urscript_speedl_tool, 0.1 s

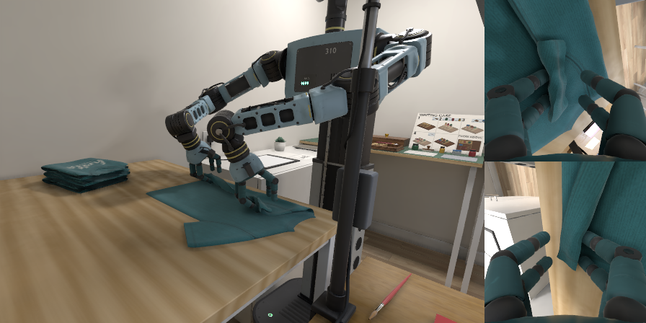R -104 241 915, 39 82 42, -56 57 -60, 35, tips 18 -26 131, 19 26 131, -19 25 131, -19 -25 131. L 62 242 668, 48 87 13, 84 -50 22, 36, tips 18 26 131, 19 -26 131, -19 -26 131, -19 26 131. Base. Camera 1114, 1 21 98, 100 -4 0

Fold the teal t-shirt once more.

speedl(in_tool([0.000, 0.000, 0.000, 0.00, 0.00, 0.00]), a=5) # right
rq_move(175) # right
set_thumb([0.000, 0.000, 0.000]) # right
set_index([0.000, 0.000, 0.000]) # right
set_middle([0.000, 0.000, 0.000]) # right
set_ring([0.000, 0.000, 0.000]) # right
speedl(in_tool([-0.001, 0.002, -0.003, 0.00, 0.00, 0.00]), a=5) # left
rq_move(174) # left
set_thumb([0.000, 0.000, 0.000]) # left
set_index([0.000, 0.000, 0.000]) # left
set_middle([0.000, 0.000, 0.000]) # left
set_ring([0.000, 0.000, 0.000]) # left
set_base([0.000, 0.000, 0.00])
